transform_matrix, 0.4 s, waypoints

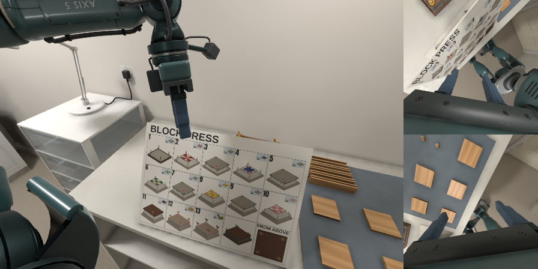R 399 -330 188, 0 -1 -100, -70 -71 0, 110. L 353 222 328, -14 -22 -97, -71 -66 25, 56. Base. Head 29 36. Camera 106 42 525, 71 39 -58, 48 -88 0
right matrix: 0.713 -0.701 -0.001 0.399 -0.701 -0.713 -0.005 -0.330 0.003 0.004 -1.000 0.188; gripper: 0.110
left matrix: 0.693 -0.706 -0.143 0.353 -0.718 -0.661 -0.220 0.222 0.061 0.255 -0.965 0.328; gripper: 0.056
base: 0.000 0.000 0.000
head: 0.499 0.621

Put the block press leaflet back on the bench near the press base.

right matrix: 0.713 -0.701 0.000 0.400 -0.701 -0.713 -0.006 -0.330 0.004 0.004 -1.000 0.187
left matrix: 0.819 -0.573 0.001 0.303 -0.561 -0.803 -0.202 0.236 0.117 0.165 -0.979 0.327; gripper: 0.110
